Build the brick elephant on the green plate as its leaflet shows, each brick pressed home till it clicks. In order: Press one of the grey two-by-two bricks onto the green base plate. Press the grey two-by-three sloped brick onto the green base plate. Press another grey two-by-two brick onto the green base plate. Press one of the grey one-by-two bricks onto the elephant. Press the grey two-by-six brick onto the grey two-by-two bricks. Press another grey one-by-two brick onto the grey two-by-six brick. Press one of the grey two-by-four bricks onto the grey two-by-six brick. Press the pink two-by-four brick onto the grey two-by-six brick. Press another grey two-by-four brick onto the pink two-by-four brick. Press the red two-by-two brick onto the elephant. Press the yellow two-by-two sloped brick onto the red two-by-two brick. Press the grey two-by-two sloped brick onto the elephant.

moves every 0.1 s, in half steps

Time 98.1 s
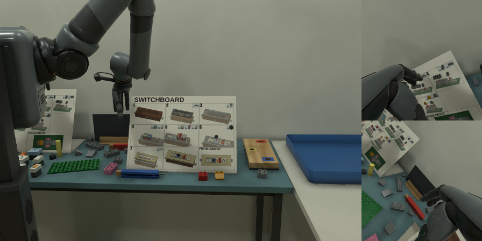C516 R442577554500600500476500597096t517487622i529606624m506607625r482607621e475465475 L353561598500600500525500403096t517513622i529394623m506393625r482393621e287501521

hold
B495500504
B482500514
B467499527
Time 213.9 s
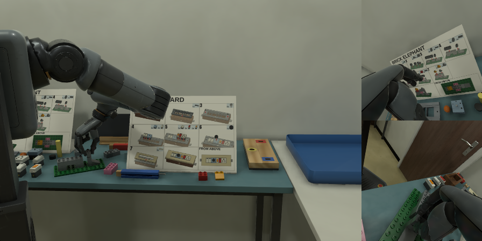C516 R409615552500600500407500463009t517534623i525559625m506559624r487542557e481555494 L340561566500600500539500408096t517513622i529394623m506393625r482393621e286501481

R498502505
R496502502
R497504499
R501508497
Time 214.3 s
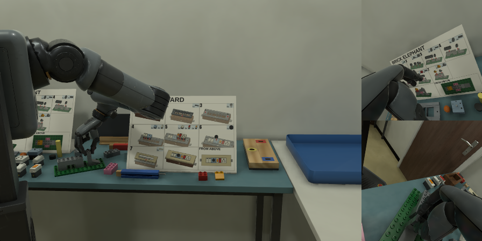C516 R409615552500600500407500463009t517534623i525559625m506559624r487542557e481555494 L340561567500600500539500408096t517513622i529394623m506393625r482393621e286501481

R501512497
R501514497
R503514496
R503518496
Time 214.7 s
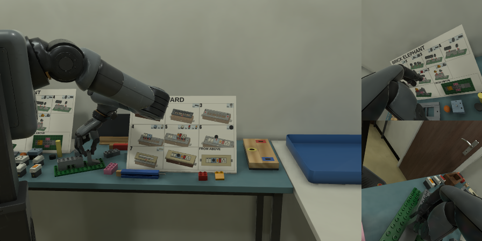C516 R409616552499600500407500463009t517534623i525559625m506559624r487542557e481555494 L340561566500600500539500408096t517513622i529394623m506393625r482393621e286501481

R502520495
R502524495
R504528495
R501502502500500500500
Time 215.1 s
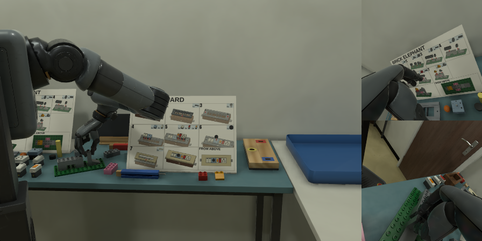C516 R409616552499600501407499463009t517533623i524558624m506558624r487542557e481556494 L340561566500600500539500408096t517513622i529394623m506393625r482393621e286501481

R500500500499500498500
hold
hold
R502504499500500500500
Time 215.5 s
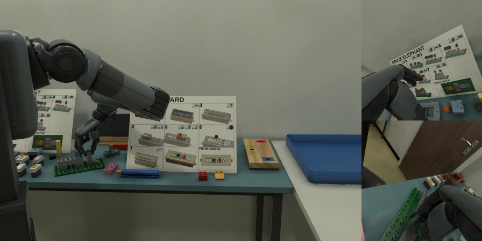C516 R409616552500600500407500463009t517533623i525558624m506559624r487542557e481555494 L340561566500600500539500408096t517513622i529394623m506393625r482393621e286501481

hold
R501502497t504528488i499485494m500486493
Rt501509498i500495499m500496499
R501500497t500499500i500501500m500501500
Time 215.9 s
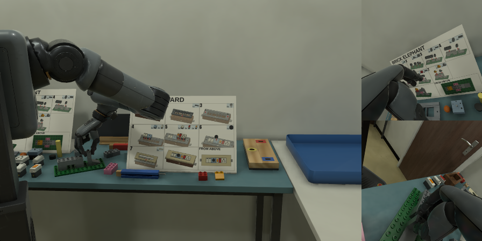C516 R409616552499600500407500463010t517532623i525559625m506559624r487542557e481555494 L340561567500600500539500408096t517513622i529394623m506393625r482393621e286501481

R501498497t500499500i500501500m500501500
R502494499t500499499i500502499m500502499
R500480500499502498500t500499500i500502500m500502500
R500462504497510499500t500497500i500504500m500504500
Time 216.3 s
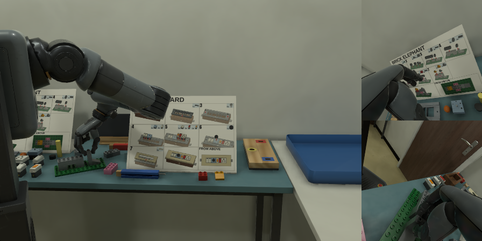C516 R409615552500600500407500463015t517530623i525561624m506561624r487542557e482555494 L340561567500600500539500408096t517513622i529394623m506393625r482393621e286501481

R503450514496534500500t500492500i501509500m500509500r500499504
R507452526493560499500t500497500i500505500m500504500r500498506
R511468539490574498500t500494500i501508500m500507500r500498507
R514486549490580498500t500498500i500503500m500503500r500499505
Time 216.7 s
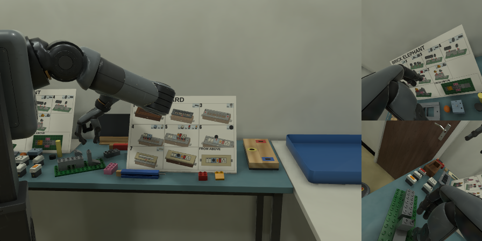C516 R410605556500600495400500494027t517525623i525568625m506568624r487541562e485551490 L340561566500600500539500408096t517513622i529394623m506393625r482393621e286501481

R518500552491584500500t500492500i501508500m500508500r500500504
R518506549491584505500t500497500i500503500m500503500
R521508541492584506500t500493500i501507500m500507500
R524508537494586505500t500497500i500502500m500503500
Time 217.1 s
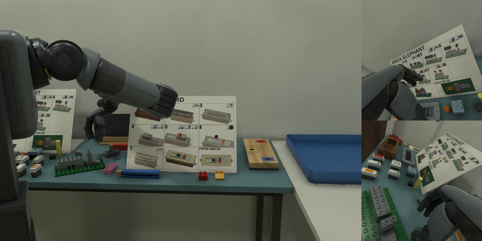C516 R415605568492599489421500561040t516519623i526575625m506575624r487540566e487553485 L340561567500600500539500408096t517513622i529394623m506393625r482393621e286501481

R526510534494586505500t500494500i500505500m500505500e491538462
R528510533495586507500e479554459
R529512530497586508500
R530512527500588509500
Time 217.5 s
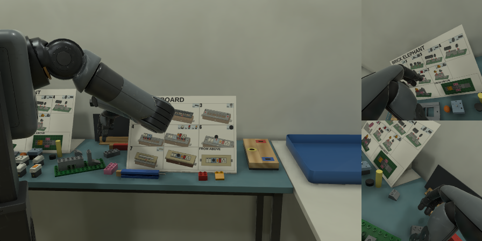C516 R420606574480598492466501594050t516513623i527580625m506580624r487540566e483563477 L340561567500600500539500408096t517513622i529394623m506393625r482393621e286501481

R531510525500588509500
R530510523502586508500
R529510521504586507500
R529512521504586507500
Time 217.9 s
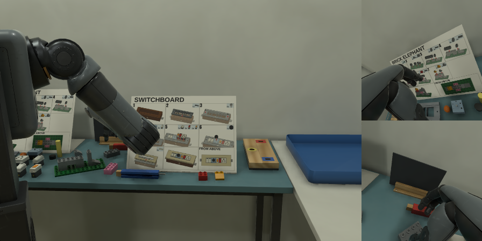C516 R427608581472595511539501592051t516513623i527580625m506580624r487540566e471576472 L340561566500600500539500408096t517513622i529394623m506393625r482393621e286501481

R529512521505586506500
R530510523507586505500e426534522
R530510523509586504500e428524535
R531510525510586502500e425516546
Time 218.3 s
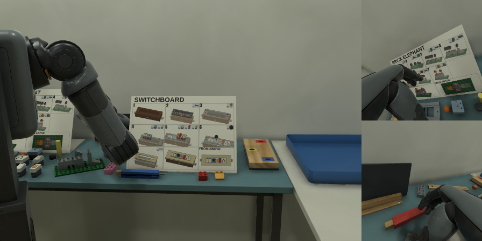C516 R435610587480593532587501550051t516513623i527580625m506580624r487540566e455584476 L340561566500600500539500408096t517513622i529394623m506393625r482393621e286501481

R532510526509586500500e423508556
R532508531509584500500e425496568
R534508534510582497500e429482580
R541508540509578495500e437468587
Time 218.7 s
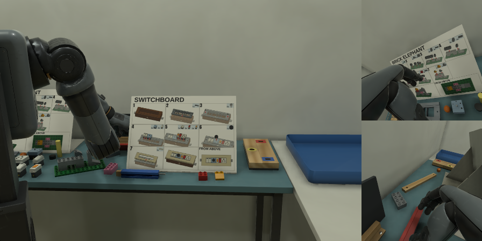C516 R444612594504590544599501489051t516513623i527580625m506580624r487540566e439583490 L340561567500600500539500408096t517513622i529394623m506393625r482393621e286501481

R556508552507560496500e459454591
R567508564503540496500e480444587
R571506564501520497500
R563506557
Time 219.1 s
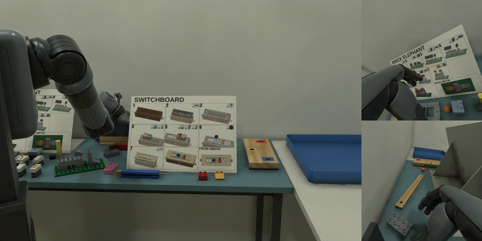C516 R458614607521588543590500457051t516513623i527580625m506580624r487540566e433572508 L340561567500600500539500408096t517513622i529394623m506393625r482393621e286501481

R543508539
R523508522
R509506509
hold
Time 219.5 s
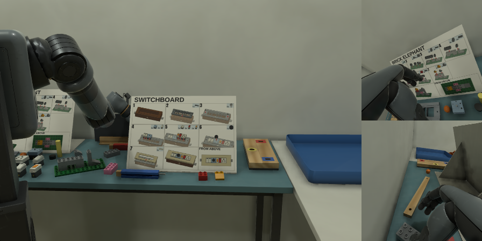C516 R465616613521588543590500457051t516513623i527580625m506580624r487540566e433567514 L340561567500600500539500408096t517513622i529394623m506393625r482393621e286501481

hold
hold
R497502504
R496506509
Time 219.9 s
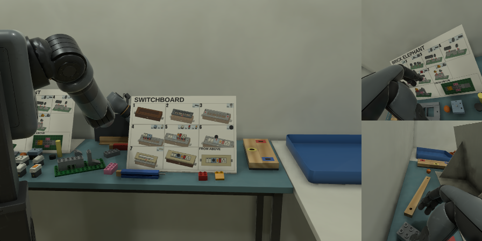C516 R464616614521588543590500457051t516513623i527580625m506580624r487540566e433566515 L340561567500600500539500408096t517513622i529394623m506393625r482393621e286501481

R494512514500502500500
R492520520
R493526517500502500500
R496530509
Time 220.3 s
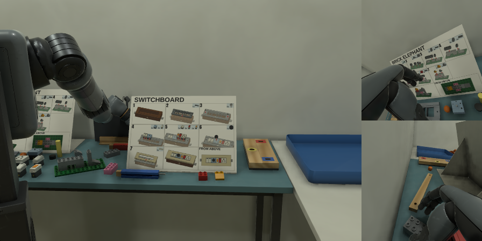C516 R463621617522588543590499456051t516513623i527580625m506580624r487540566e428560521 L340561567500600500539500408096t517513622i529394623m506393625r482393621e286501481

R499530503
R500524500
R497514499
R500508500
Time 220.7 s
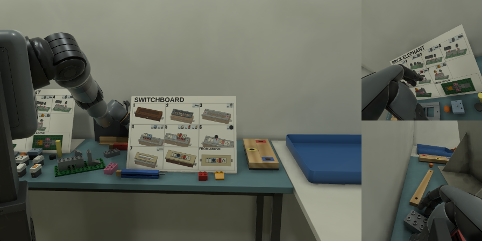C516 R462626617521588543590500456051t516513623i527580625m506580624r487540566e422553525 L340561567500600500539500408096t517513622i529394623m506393625r482393621e286501481

Re499500498
hold
R502500499
hold
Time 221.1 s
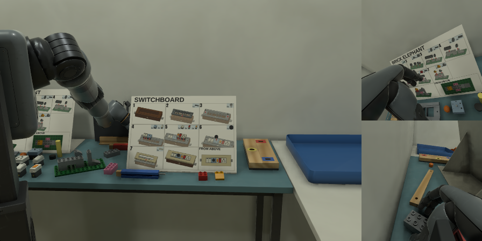C516 R463627617521588543590500456051t516513623i527580625m506580624r487540566e422553525 L340561567500600500539500408096t517513622i529394623m506393625r482393621e286501481

Rt500504500i500497500m500498500
Rt500510500i499492500m500492500
Rt500513500i499488500m500488500
Rt500511500i499489500m500489500
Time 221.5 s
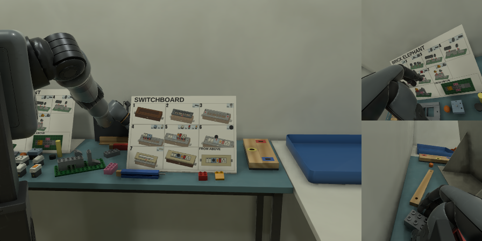C516 R463626617521588543590500456032t516523623i526571625m506571624r487540566e422553525 L340561567500600500539500408096t517513622i529394623m506393625r482393621e286501481

Rt501508499i500496499m500497499r500500499
Rt503521494i499490497m500492497r500500497
Rt505535486i499482494m500486493
Rt504535486i498480494m500484494r500500497
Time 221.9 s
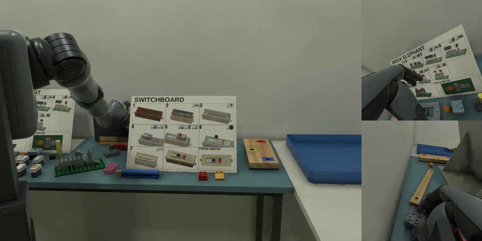C516 R463626617521588543590500456026t517527622i526571624m506569624r487540564e422553525 L340561567500600500539500408096t517513622i529394623m506393625r482393621e286501481

Rt504535486i498477493m500482493r500500497
Rt505533486i498478493r500500497
R497500499t505531488i498481494m500484494r500500497
R496484500t505528490i499483495m500486495r500500497e528528484
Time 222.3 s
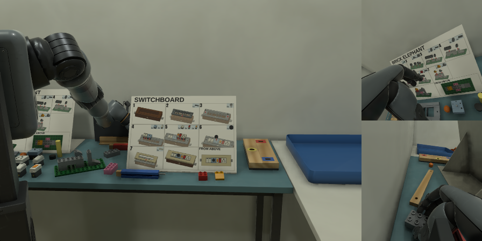C516 R463626617521588543590500456026t515527623i526569624m506568624r487540560e422553525 L340561567500600500539500408096t517513622i529394623m506393625r482393621e286501481

R496462500t505525492i499485496m500488496e547548469
R501440493500496500500t504522493i499486496m500489496r500501498e546558458
R493428486500490500500t504520494i499487497m500490497e531556455
R490422480500488500500t503519495i499488497m500491497r500501499e522550455
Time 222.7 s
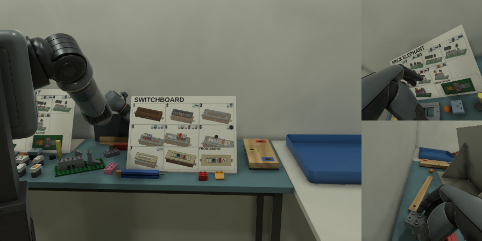C516 R461613615519588544592500460026t516526623i526570625m506568624r487541558e431564516 L340561567500600500539500408096t517513622i529394623m506393625r482393621e286501481

R480412474500476500500t503518495r500501499e515554447
R473402465500462500500r500501499e519556436
R471398457500454500500t502518495i499489497m500492497r500501499e528548436
R468402456500450500500e532538445
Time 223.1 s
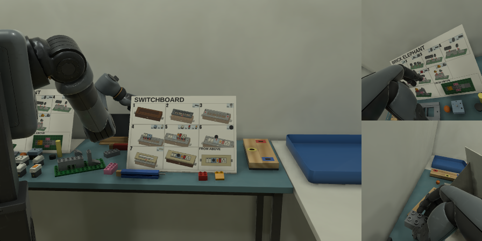C516 R455592607505588548599500488026t516526623i526570625m506568624r486542556e436576504 L340561567500600500539500408096t517513622i529394623m506393625r482393621e286501481

R465410455500446500500t503520495i499488497m500491497e533528451
R463416454498442501500
R455426451498440501500t503521494i499487497
R448438448500440500500
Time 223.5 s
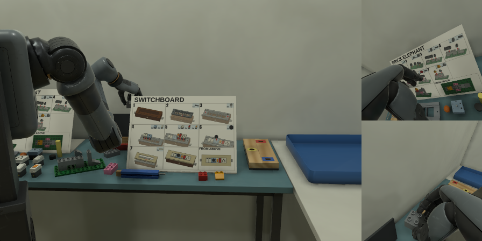C516 R445574597485588546595500531026t516526623i526569625m506568624r486543556e442581494 L340561567500600500539500408096t517513622i529394623m506393625r482393621e286501481

R440458445500440500500
R433480444498438501500e523516452
R430506446498438501500t503519494i499488497e525516444
R429524449500438500500e523516439
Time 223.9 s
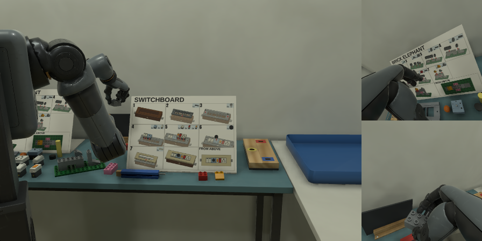C516 R431572585467588535572500569026t516526623i526569625m506568624r486543556e447584483 L340561567500600500539500408096t517513622i529394623m506393625r482393621e286501481

R431542453499438503500e521514435
R432554456499436503500t502518495i499489497m500492497e524508438
R434560460499436503500e532500443
R434564460499438503500e541492454
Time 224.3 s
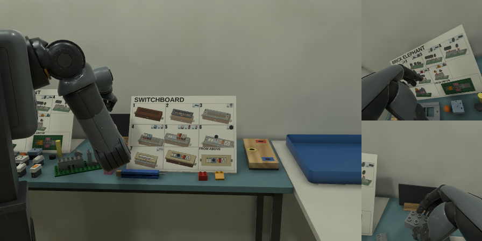C516 R416583575455588516533500594026t516526623i526569625m506568624r486543556e452586470 L340561567500600500539500408096t517513622i529394623m506393625r482393621e286501481

R435566457499438503500e542490463
R434566455501440502500
R433564449501442502500
R433560440498444501500
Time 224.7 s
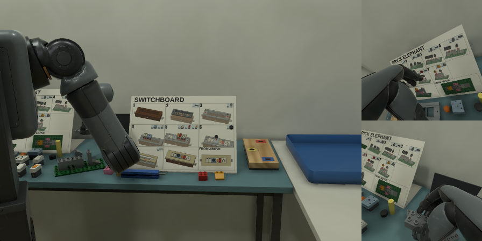C516 R401597564453588495490500599026t516526623i526569625m506568624r486543556e460584463 L340561567500600500539500408096t517513622i529394623m506393625r482393621e286501481

R438552428498448501500
R443544419499454503500
R455544426499462503500
R469544440498470501500
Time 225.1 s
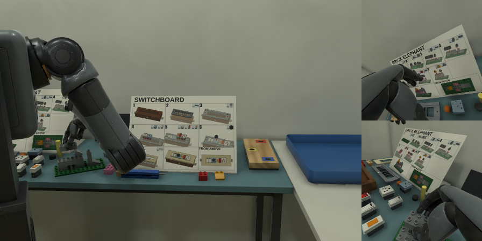C516 R391607548456588480459500591026t516526623i526569625m506568624r486543556e464582458 L340561566500600500539500408096t517513622i529394623m506393625r482393621e286501481

R482540464500482500500
R494532488500492500500
R499518498
R500506500
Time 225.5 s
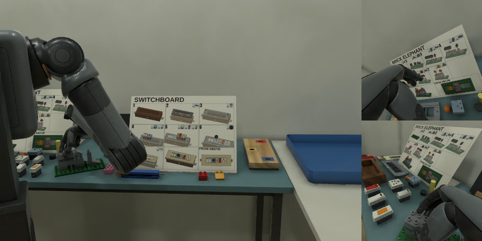C516 R389613545458588478454500589026t516526623i526569625m506568624r486543556e465582456 L340561567500600500539500408096t517513622i529394623m506393625r482393621e286501481

hold
hold
R502500499500500504500
R504502498499500512500t502516496i499492498m500492497
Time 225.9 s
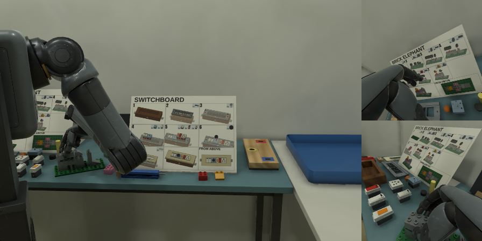C516 R389612545457587478454500589025t516526623i525568624m506568624r486543556e465582456 L340561567500600500539500408096t517513622i529394623m506393625r482393621e286501481

R504506498499500512500t502512497i500494499m500494498
R502506499501500506500
R499506503
Rt501512497
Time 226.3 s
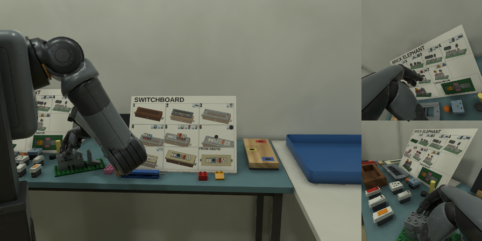C516 R389613545452585478454497589026t517526623i525568624m506568624r486543556e465581454 L340561566500600500539500408096t517513622i529394623m506393625r482393621e286501481

R498504501t501513496
R498506496t501516496i499492498m500492497
Rt501518495i499491498m500491497
R502504495t501521494i499489497m500489496
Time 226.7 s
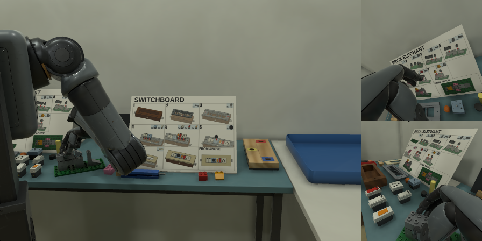C516 R389614544452585478454496589025t517527623i525568624m506569624r486543556e465582454 L340561566500600500539500408096t517513622i529394623m506393625r482393621e286501481

R504506498t503531488i499484495m500484493
R504506503t504536485i499481494m500481492
Rt504538483i498479493m500479491
R501508502
R500510500
